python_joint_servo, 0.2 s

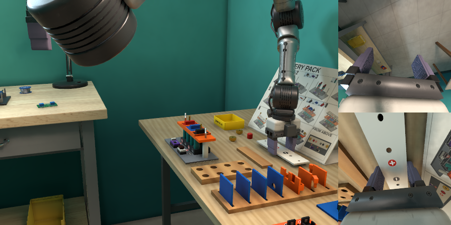R joints -25 49 -70 100 -13 -47 -34, -52 -279 20, 0 0 -100, -87 -50 0, 56. L joints 38 35 -43 117 56 -115 57, 442 193 394, 0 0 -100, 0 100 0, 94. Torso joints 584. Base. Camera 56 836 439, 22 -94 -26, -97 -23 -1
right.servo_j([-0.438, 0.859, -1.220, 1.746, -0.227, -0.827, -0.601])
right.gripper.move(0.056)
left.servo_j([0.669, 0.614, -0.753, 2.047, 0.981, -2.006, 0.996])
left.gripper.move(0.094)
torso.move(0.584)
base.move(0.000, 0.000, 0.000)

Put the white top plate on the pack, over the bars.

right.servo_j([-0.443, 0.871, -1.219, 1.770, -0.227, -0.839, -0.600])
right.gripper.move(0.045)
